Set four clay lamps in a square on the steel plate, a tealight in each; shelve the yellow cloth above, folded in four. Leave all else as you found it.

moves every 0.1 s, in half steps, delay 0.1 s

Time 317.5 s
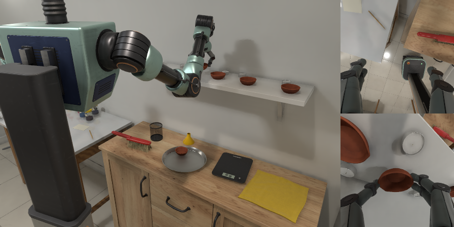C526 R537582563500589546400499501063t500456645i512534647m488538646e513584482 L371644577500600500593500464126t500575645i512426647m488426647e344610507

R481484436515490500500
R474480424512488501500
R467480413506488502500
R464482410502490501500
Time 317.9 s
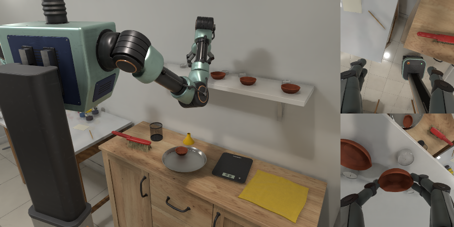C526 R533579552497583555400500495063t500456645i512534646m488538646e521589468 L372643577500600500593500464126t500575645i512426647m488426647e343610507

R460488409496494501500
R458496408494496500500
R459512413487500500500
R463530420484504499500
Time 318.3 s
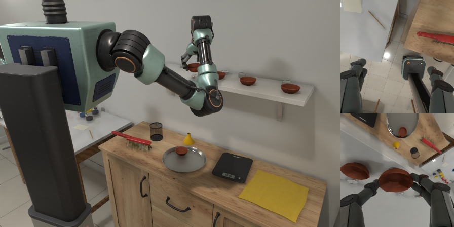C526 R526577534495584554400500490063t500456645i512534646m488538646e531588451 L372643577500600500593500464126t500575645i512426647m488426647e344610507

R477558445483510501500
R490580470485514502500
R498594485487520500500
R502596494490524499500
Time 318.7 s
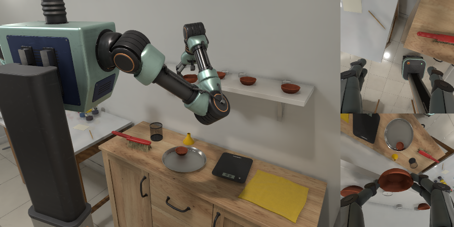C526 R520588522498589545400500496063t500456645i512534646m488538646e532590439 L371643577500600500593500464126t500575645i512426647m488426647e344610507

R504598499494528500500
R507594506496528501500
R507594510498530499500
R508592515498532499500
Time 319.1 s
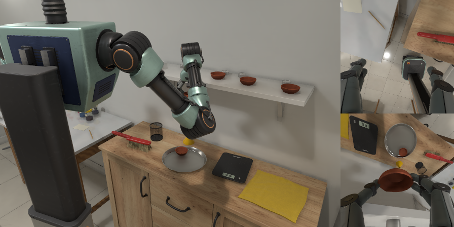C526 R522609523505591540401499515063t500456645i512534646m488538646e519603436 L372643577500600500593500464126t500575645i512426647m488426647e344610507

R510596515500534500500
R510592515501534498500
R510590515501534498500
R511584518502532499500
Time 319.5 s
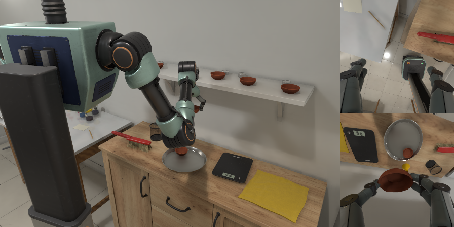C526 R524629526514592537407499537063t500456645i512534646m488538646e502612436 L371643577500600500593501464126t500575645i512426647m488426647e344610507

R512586516502532499500
R510588515503534497500
R508588515503534497500
R506592516503534497500
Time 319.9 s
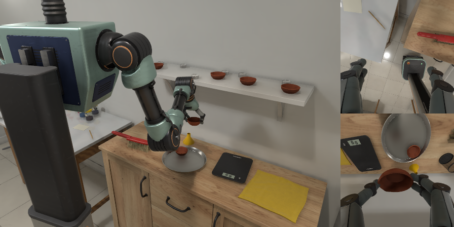C526 R526646529523591534418500557063t500456645i512534646m488538646e490617438 L371643577500600500593500464126t500575645i512426647m488426647e344610507

R506588516503532497500
R506586516503532497500
R506584514502530499500
R507580512502528499500
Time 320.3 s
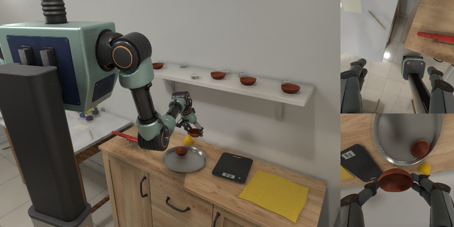C526 R528666533532590528433500575063t500456645i512534646m488538646e481618442 L371643577500600500593500464126t500575645i512426647m488426647e344610507

R505574510503526497500
R504566509503522497500
R503556505502514499500
R501548502502508499500
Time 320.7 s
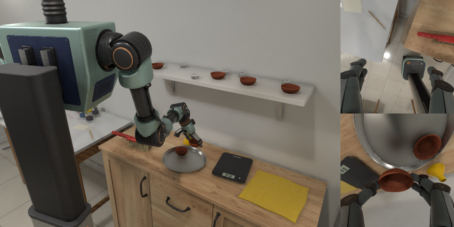C526 R529682535538590523448500586063t500456645i512534646m488538646e479617449 L371643577500600500593500464126t500575645i512426647m488426647e344610507

R501542498
R501534498
R501526496
R499518496
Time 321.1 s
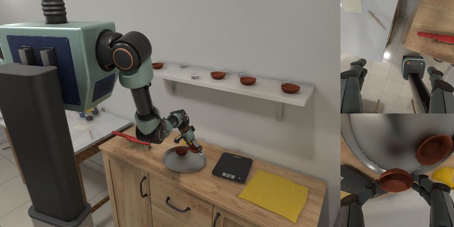C526 R529691536539589522452500587063t500456645i512534646m488538646e479616452 L371643577500600500593500464126t500575645i512426647m488426647e344610507

R499508498
hold
hold
hold
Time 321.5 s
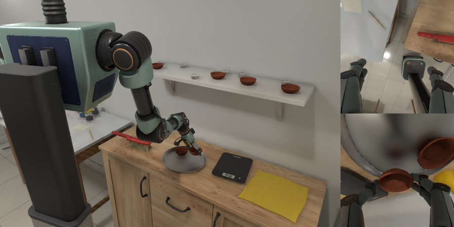C526 R529694536539589522451500587063t500456645i512534646m488538646e479616453 L371643577500600500593500464126t500575645i512426647m488426647e344610507

R501498498500508500500
R502498499502514501500
R502500501502520501500
R502502501500524500500
R499506502500526500500
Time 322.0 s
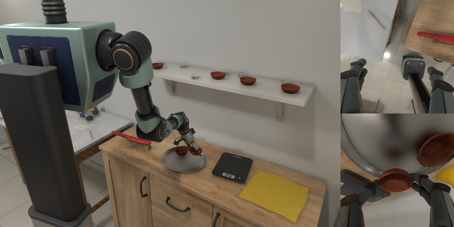C526 R529694536541589519459499591063t500456645i512534646m488538646e479615455 L371643577500600500593500464126t500575645i512426647m488426647e344610507

R499510502500526500500
R499516502500524500500
R501520502500522500500
R501524498
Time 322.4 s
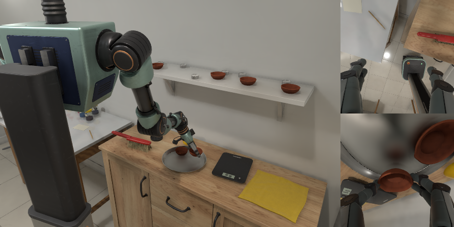C526 R530696537544589512476499597063t500456645i512534646m488538646e480613461 L371643577500600500593500464126t500575645i512426647m488426647e344610507

R501522496500506500500
R499518496
R501514498
R499512498
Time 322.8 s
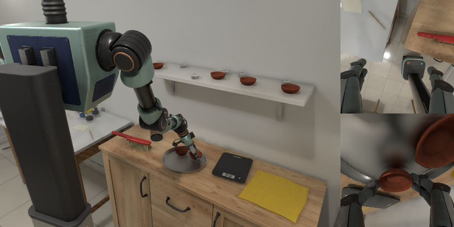C526 R530701537545589509482499598063t500456645i512534646m488538646e481611466 L371643577500600500593500464126t500575645i512426647m488426647e344610507

R499508498
hold
hold
hold
